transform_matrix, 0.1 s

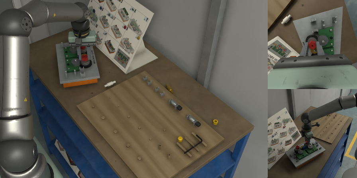R 487 362 95, -1 -1 -100, -84 54 0, 27. Base. Camera -39 -680 1040, 43 56 -71, 80 -61 0
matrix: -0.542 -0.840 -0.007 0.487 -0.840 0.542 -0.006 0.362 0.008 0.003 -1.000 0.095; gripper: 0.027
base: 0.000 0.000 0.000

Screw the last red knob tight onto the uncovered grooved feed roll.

matrix: -0.543 -0.839 -0.006 0.487 -0.839 0.543 -0.006 0.362 0.008 0.001 -1.000 0.095; gripper: 0.042
